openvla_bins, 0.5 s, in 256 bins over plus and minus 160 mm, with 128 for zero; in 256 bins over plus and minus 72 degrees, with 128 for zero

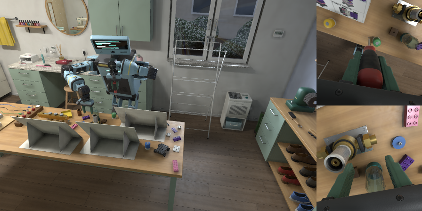R -600 56 1622, -3 86 52, -98 -13 16, 56. L -361 -149 1590, -3 85 52, -100 -4 1, 29. Base. Camera 1057, 3 -86 -52

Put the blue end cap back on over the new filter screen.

84 148 160 128 129 130 131 128 128 128 128 128 128 0 128 128 128
